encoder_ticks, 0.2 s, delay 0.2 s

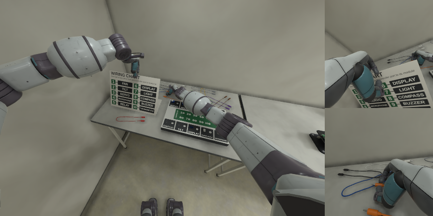R joints 61 18 -64 52 24 -25 91, 938 -54 -1, 30 59 -75, 90 -44 1, 1, tips 26 43 133, 27 76 134, 8 55 93. L joints 93 46 -84 100 53 -70 59, 780 175 309, 0 0 -100, -100 0 0, 9, tips 24 -37 133, 26 -80 135, 8 -54 93. Torso joints 547. Base. Head 0 51. Camera 130 0 741, 63 0 -77, 0 -100 0
2742,2255,1323,2638,2318,1761,3085,1,26,43,133,27,76,134,8,55,93,3109,2572,1089,3187,2649,1256,2723,9,24,-37,133,26,-80,135,8,-54,93,547,0,0,2048,2048,2627

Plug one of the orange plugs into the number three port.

2744,2248,1319,2620,2328,1772,3078,0,24,47,133,26,77,135,8,55,93,3111,2571,1090,3184,2651,1256,2721,10,24,-37,133,26,-79,135,8,-55,93,546,0,0,2048,2047,2625
